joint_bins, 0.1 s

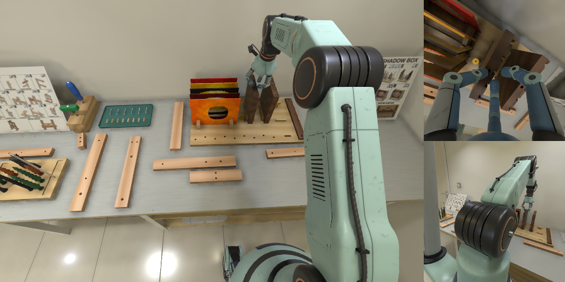R joints -4 49 55 0 60 89, 692 43 212, 18 1 -98, 8 -100 0, 22, tips 0 -22 145, 20 10 146, -10 6 144. Torso joints 303. Base. Camera 39 213 742, 55 3 -84, 5 -100 0

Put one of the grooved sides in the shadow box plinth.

128 128 128 128 128 128 133 128 124 127 128 128 128 125 129 127 128 128 128 128
